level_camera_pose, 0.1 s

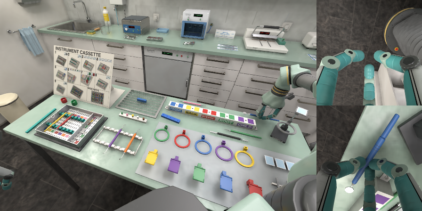R 534 535 521, 0 100 0, -34 0 -94, 4, tips 0 -15 147, 6 4 146, -6 5 146. L -434 426 143, 0 100 0, 92 0 40, 20, tips 0 18 146, 16 -9 147, -15 -9 147. Base. Head -26 41. Camera 570, 0 66 75, 100 0 0
R634634380500600500466500406004t500500500i500500500m500500500 L392606286500600500592500540020t500500500i500500500m500500500 B500500500 E500500

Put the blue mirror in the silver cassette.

R633633380500600500466500406000t500505498i494496496m506496496 L392606286500600500592499540020t500501501i499500500
